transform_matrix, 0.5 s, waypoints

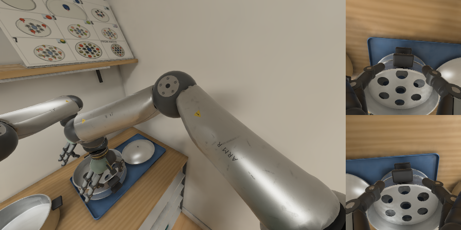R 509 142 147, 0 0 -100, -60 80 0, 68, tips 0 -43 145, 23 102 129, 0 42 147, -23 102 129. L 715 292 148, -1 0 -100, 59 -80 0, 67, tips 0 44 145, 23 -103 129, 0 -42 147, -23 -103 129. Base. Head -18 31. Camera 143 -26 644, 82 -26 -51, -31 -95 0
right matrix: -0.804 -0.595 -0.004 0.509 -0.595 0.804 -0.001 0.142 0.004 0.002 -1.000 0.147; gripper: 0.068; thumb: 0.000 -0.043 0.145; index: 0.023 0.102 0.129; middle: 0.000 0.042 0.147; ring: -0.023 0.102 0.129
left matrix: 0.804 0.594 -0.006 0.715 0.594 -0.804 0.000 0.292 -0.005 -0.003 -1.000 0.148; gripper: 0.067; thumb: 0.000 0.044 0.145; index: 0.023 -0.103 0.129; middle: 0.000 -0.042 0.147; ring: -0.023 -0.103 0.129
base: 0.000 0.000 0.000
head: -0.312 0.536

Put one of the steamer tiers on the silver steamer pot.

right matrix: -0.799 -0.602 0.003 0.511 -0.602 0.799 0.002 0.138 -0.003 -0.001 -1.000 0.107; thumb: 0.000 -0.043 0.144; index: 0.023 0.102 0.130; ring: -0.023 0.102 0.130
left matrix: 0.799 0.602 0.002 0.714 0.602 -0.799 -0.003 0.292 0.000 0.003 -1.000 0.108; gripper: 0.068
